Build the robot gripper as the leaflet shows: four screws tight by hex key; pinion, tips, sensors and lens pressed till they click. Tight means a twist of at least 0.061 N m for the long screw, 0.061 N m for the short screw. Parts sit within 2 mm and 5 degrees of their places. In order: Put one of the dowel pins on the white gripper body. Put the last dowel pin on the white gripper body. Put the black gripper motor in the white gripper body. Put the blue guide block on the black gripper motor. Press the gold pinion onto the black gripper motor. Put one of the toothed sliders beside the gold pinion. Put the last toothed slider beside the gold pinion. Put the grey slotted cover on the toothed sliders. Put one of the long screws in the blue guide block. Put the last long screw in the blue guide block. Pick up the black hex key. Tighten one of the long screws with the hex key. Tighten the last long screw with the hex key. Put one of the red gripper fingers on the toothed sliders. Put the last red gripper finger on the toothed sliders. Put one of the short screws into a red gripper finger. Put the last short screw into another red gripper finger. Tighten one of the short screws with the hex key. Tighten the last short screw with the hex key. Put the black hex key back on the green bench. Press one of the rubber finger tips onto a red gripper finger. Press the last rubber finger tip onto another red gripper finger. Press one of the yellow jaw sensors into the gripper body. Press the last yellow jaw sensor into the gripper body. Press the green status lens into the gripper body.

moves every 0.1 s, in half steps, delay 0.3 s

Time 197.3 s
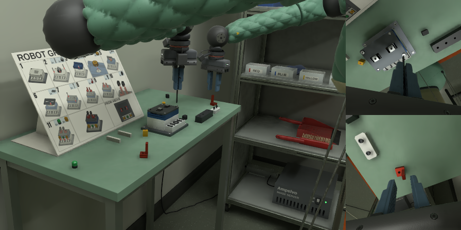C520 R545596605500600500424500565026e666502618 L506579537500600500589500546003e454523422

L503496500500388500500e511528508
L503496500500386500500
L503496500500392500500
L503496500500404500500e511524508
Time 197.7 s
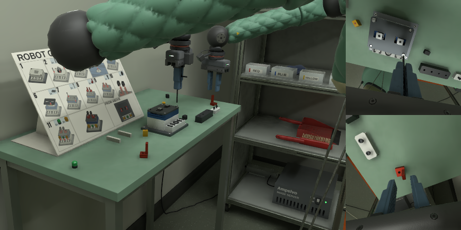C520 R545596605500600500424500565026e666503618 L506578537500600500514500599003e455528422

L503496500500426503500
L501498498500464503500
hold
hold
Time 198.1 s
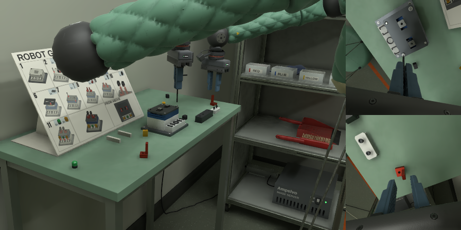C520 R545596605500600500424500565026e666502618 L506578537499600500454500589003e457532422

L503496500
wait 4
L503504500
L503512500
L503514500
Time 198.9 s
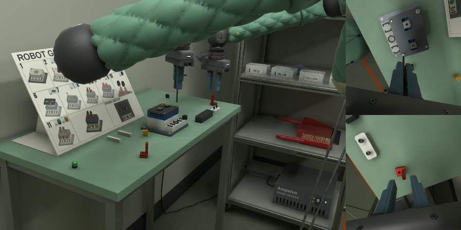C520 R545596605500600500424500565026e666502618 L506578537499600500452500588003e457533421

L503510500
L503506500
L503504500
hold
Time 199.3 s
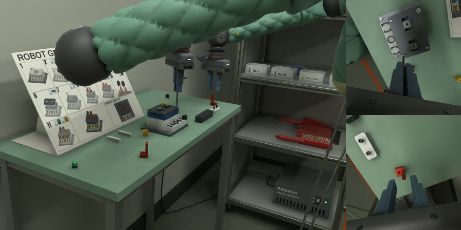C520 R545596605500600500424500565026e666502618 L506581538499600500452500588003e458534421

hold
L503498500501546498500
L503498500500594497500
L504498498500612500500e489472512
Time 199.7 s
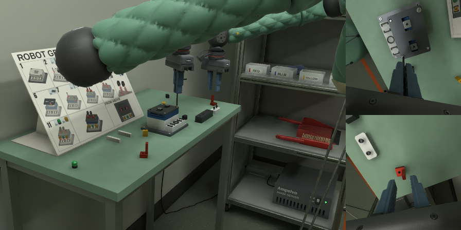C520 R545596605500600500424500565026e666502618 L506582538499600500456500590003e458534421

L504498498500614500500
L502498497500612500500
L502498497500612500500e492474511
L501498498500614500500
